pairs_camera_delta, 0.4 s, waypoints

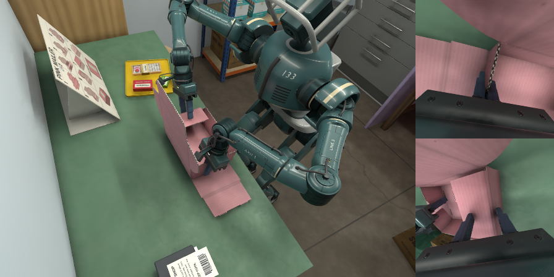R -80 -96 1001, 6 88 47, -50 -38 78, 49. L -7 115 931, -28 68 68, -48 -71 51, 2. Base. Camera 823, 7 -61 -79

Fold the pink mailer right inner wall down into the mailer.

R: position x=-2 y=+0 z=+5 rotation rx=+0.5 ry=+0.3 rz=+0.1 grip=-5 | L: position x=-1 y=-4 z=-8 rotation rx=+2.7 ry=+3.4 rz=-2.3 grip=+24 | base forward=+0 left=+0 turn_left=+0.0
